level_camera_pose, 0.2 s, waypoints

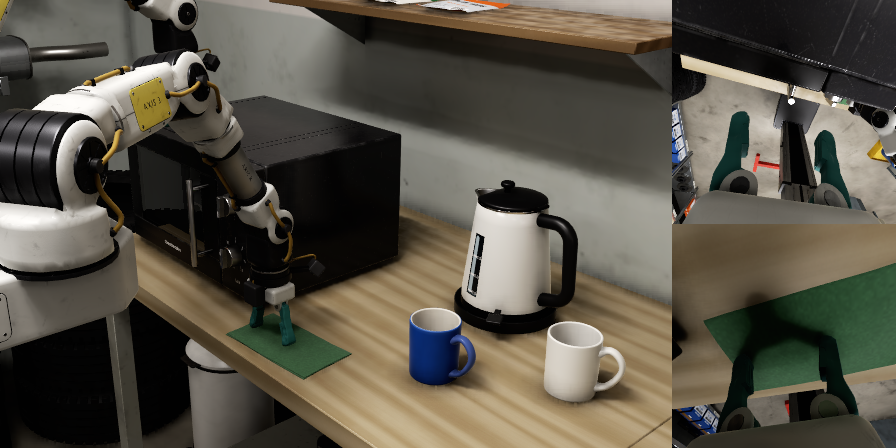R -110 676 1251, 0 100 0, 68 0 -73, 72. L -273 367 1432, 0 100 0, 64 0 -77, 72. Camera 1552, 0 36 93, 100 0 0
R472669563500600500568500427072 L432592608500600500564500423072

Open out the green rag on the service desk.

R473664561500600500562500421072
